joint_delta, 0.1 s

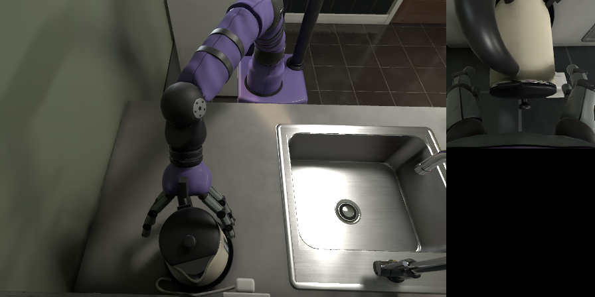R joints 18 34 -10 60 27 53 -125, 740 -222 196, 62 1 -78, -2 100 0, 126, tips 19 -83 141, 18 83 141, -18 83 141, -18 -83 141. Torso joints 455. Camera 859 -150 724, -50 -1 -86, -3 100 0

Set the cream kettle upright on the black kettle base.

R506465498494490541509500t500500500i500500500m500500500r500500500
